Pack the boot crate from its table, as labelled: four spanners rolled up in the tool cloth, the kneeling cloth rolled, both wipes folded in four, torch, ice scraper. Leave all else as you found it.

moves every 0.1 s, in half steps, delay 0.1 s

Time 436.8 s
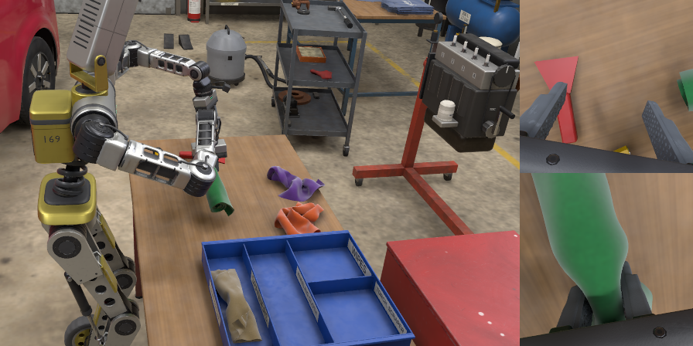C529 R476755691510599502597490522025e470714619 L473740757525597493471500404080e393686790

R523454472501498496500e520458470
R529442464501498496500e523444462
R528442461501500496500e520440463
R530448460e514452458
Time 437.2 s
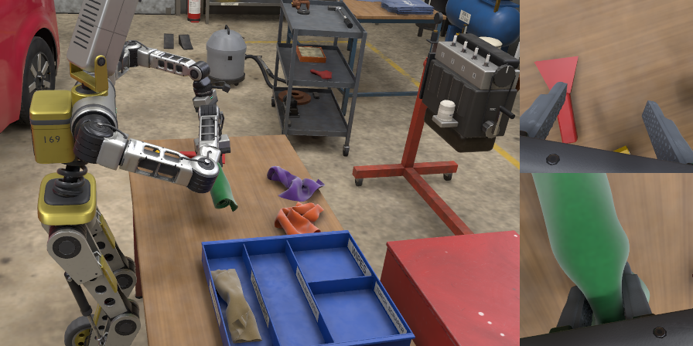C529 R480747685512599502597488523025e473707613 L473740757525597493471500404080e393686790

R530458455501500496500
R532470446
R532482439
R533488435
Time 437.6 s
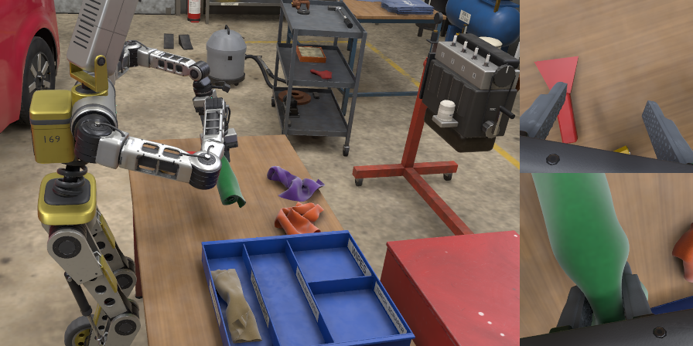C529 R487738676514599503596485522025e475699604 L473740757525597493471500404080e393686790

R531488434501500498500
R530488435
R529488437500500497500
R530488435
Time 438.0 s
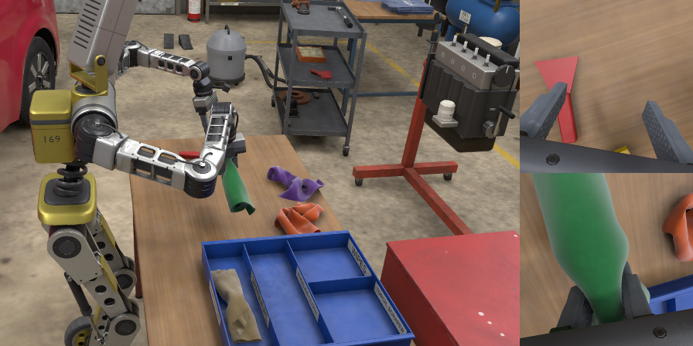C529 R493735661515599504596485522025e473698591 L473740757525597493471500404080e393686790

R531486434500500497500
R532488432
R534490433
R534494433500500497500
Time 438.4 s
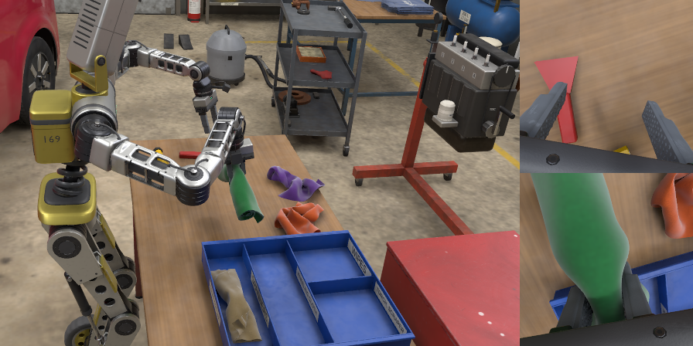C529 R499733647516599503596483523025e469697579 L473740757525597493471500404080e393686790

R530498432
R528498431
R525498432
R525500432e474488458
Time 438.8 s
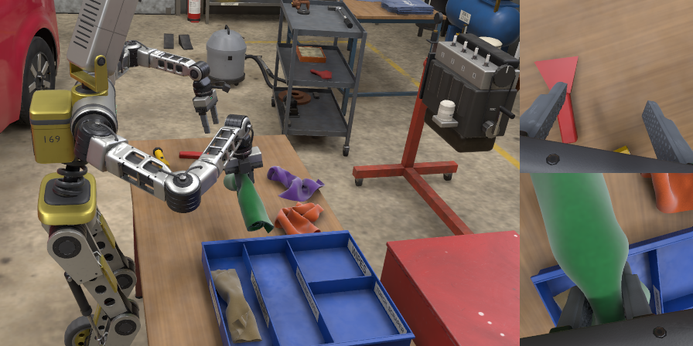C529 R506732633517598503596483523025e464696569 L473740757525597493471500404080e393686790

R525500432
R525498432
R524498431
R526500430
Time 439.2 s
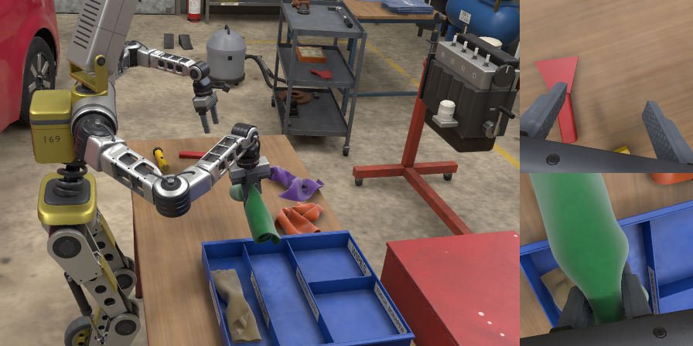C529 R511732618517598503596483523025e458694561 L473740757525597493471500404080e393686790

R525502432
R524502431
R522500429
R524500431
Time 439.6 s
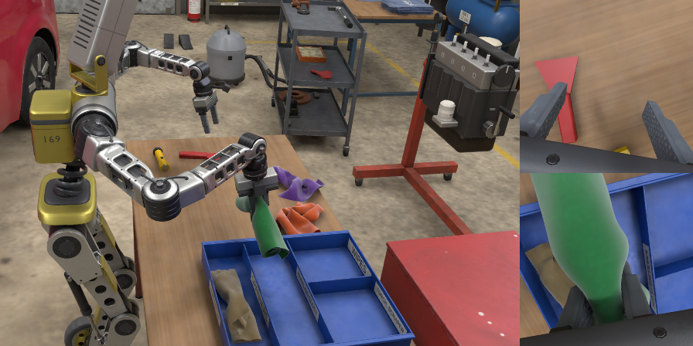C529 R516732603517598503596483523025e453693555 L473740757525597493471500404080e393686790

R525500432
R525502429
R522504429
R521514431
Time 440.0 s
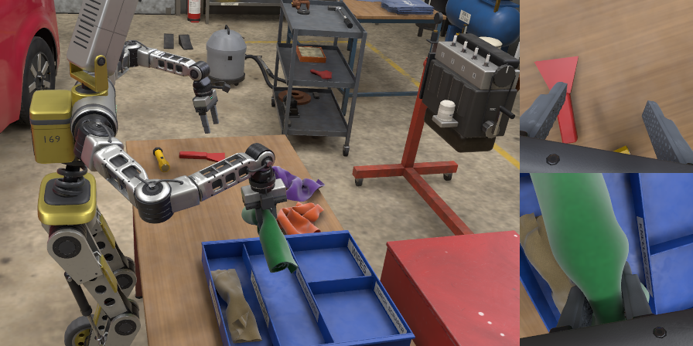C529 R521733588517598503596483523025e449693552 L473740757525597493471500404080e393686790

R520526435
R521536438
R519534444
R510522465
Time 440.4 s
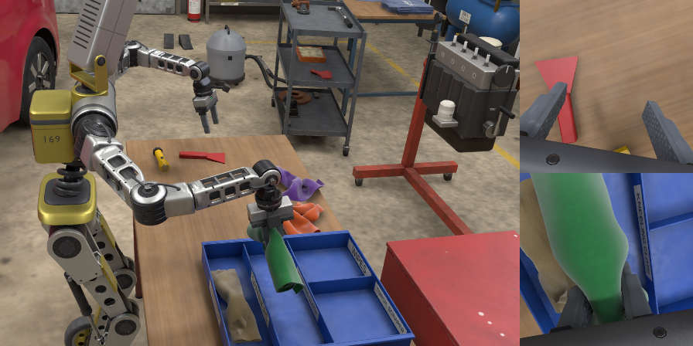C529 R525738574517598504596483523025e447694550 L473740757525597493471500404080e393686790

hold
hold
hold
hold
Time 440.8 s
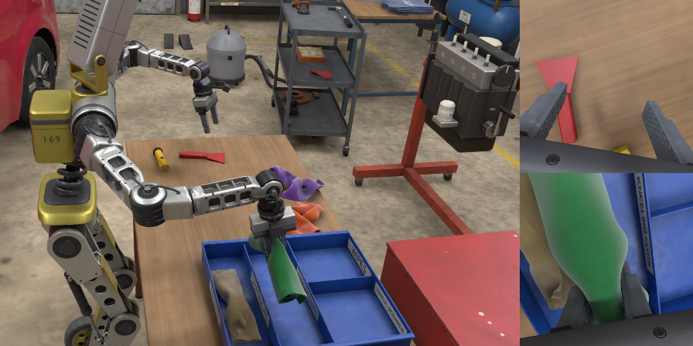C529 R526741569517598503596483523025e447694550 L473740757525597493471500404080e393686790

hold
hold
hold
hold
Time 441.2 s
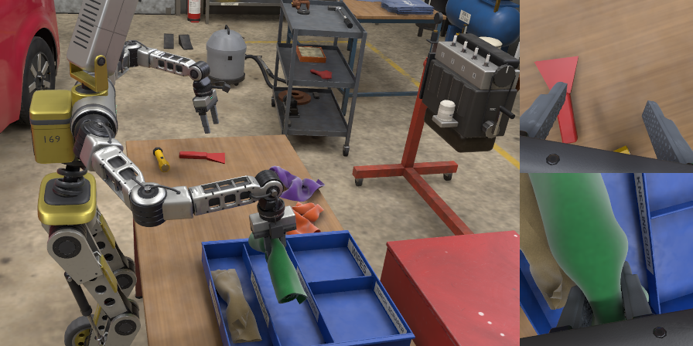C529 R526740569517598503596482523025e447694550 L473740757525597493471500404080e393686790

hold
hold
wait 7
R496508499502500501500
R491516496
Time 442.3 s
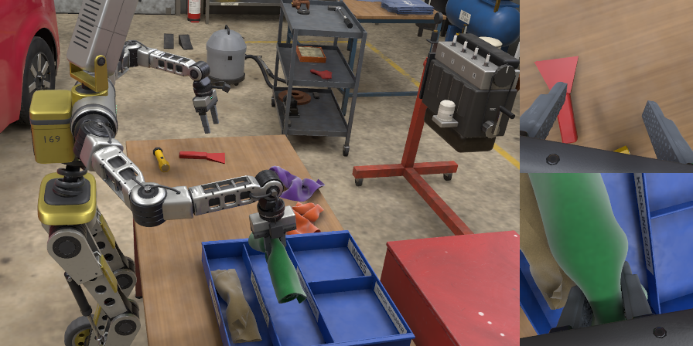C529 R526740569517598503596482523025e447694550 L473740757525597493471500404080e393686790

R488520493
R488520496499500502500
R488520496
R488522496500502503500
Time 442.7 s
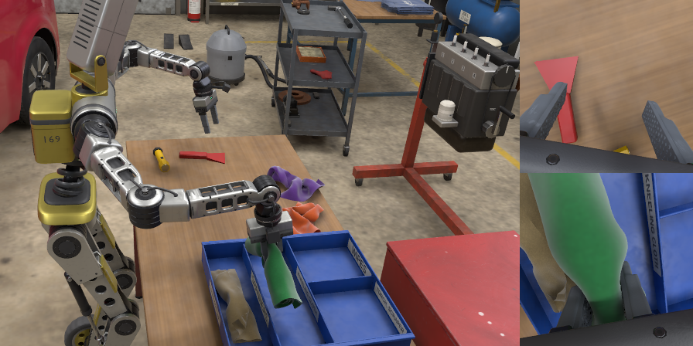C529 R524744569516599504596484522025e445695549 L473740757525597493471500404080e393686790

R488522496
R490522497500500503500
R492522497
R496522499
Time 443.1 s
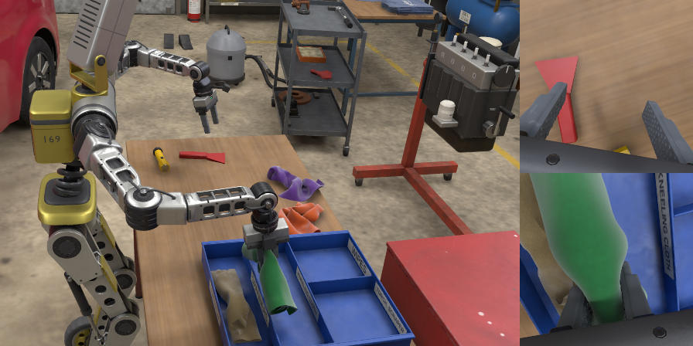C529 R521749568514599503597486522025e444696548 L473740757525597493471500404080e393686790

R500522500
R503522502
R508520503
R510520503
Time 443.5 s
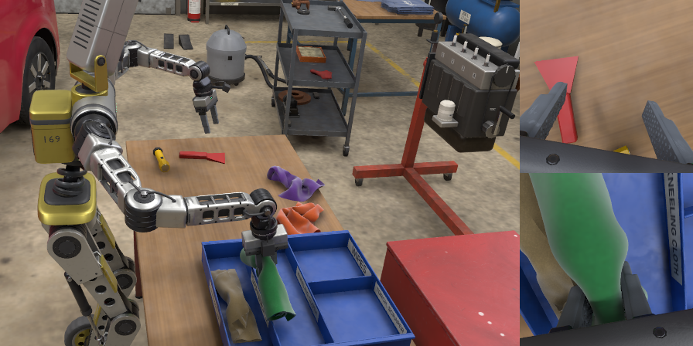C529 R521754568514599504597486522025e444697548 L473740757525597493471500404080e393686790

R515516503
R519510504500500497500
R522506507
R522506507501500496500
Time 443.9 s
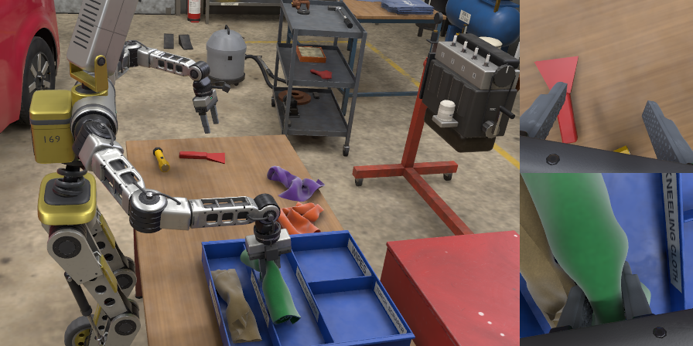C529 R524757569514599504597486522025e446699551 L473740757525597493471500404080e393686790

R524510508
R524510505
R522510507500500497500
R522510504
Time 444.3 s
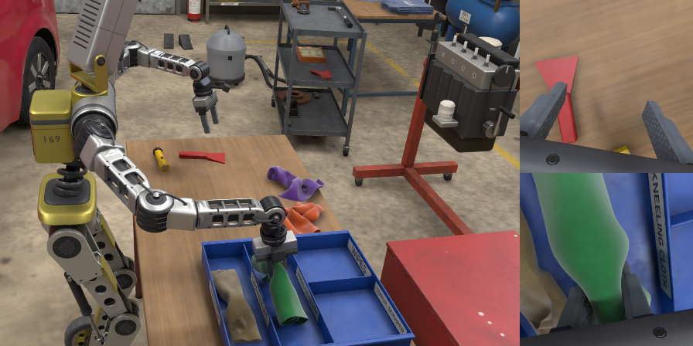C529 R529759570515599504596484522025e450701554 L473740757525597493471500404080e393686790

R522512504501500496500
R522514507
R518514506
R518514506501500496500
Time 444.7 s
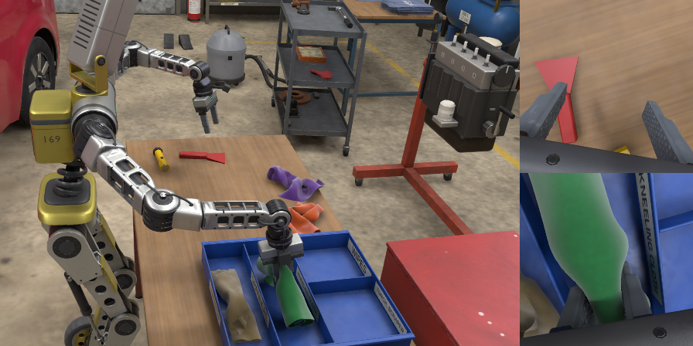C529 R534762571517598504596482522025e453702558 L473740757525597493471500404080e393686790

R518516503
R518518503501500496500
R516518502
R512520504501500496500
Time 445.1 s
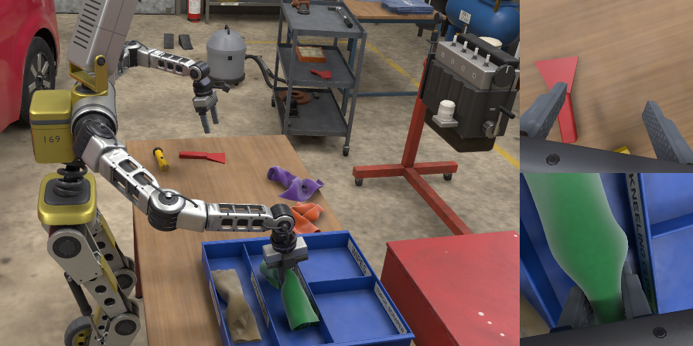C529 R538766572519598505596480522025e456704561 L473740757525597493471500404080e393686790

R509522502
R504522501
R504522501501500498500
R504522501
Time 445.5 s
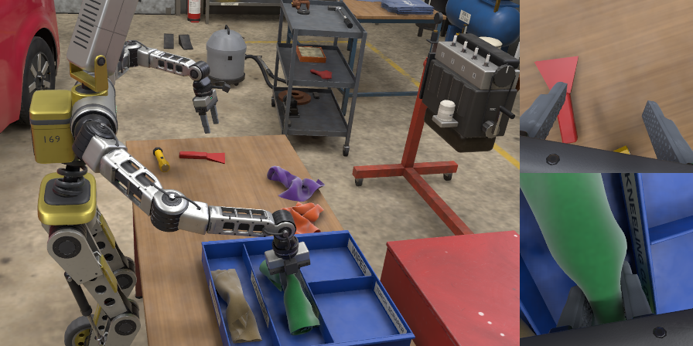C529 R539770572521598505595479522025e457706563 L473740757525597493471500404080e393686790

R500524500
R497524500500500497500
R496524499
R495522496
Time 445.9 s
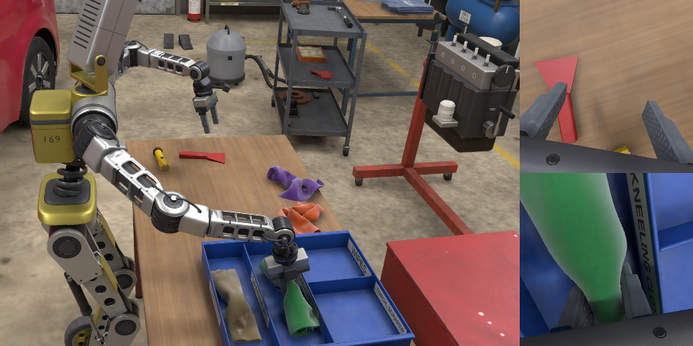C529 R540775572522597505595478522025e457708564 L473740757525597493471500404080e393686790

R497514498
hold
hold
R500500500502500501511
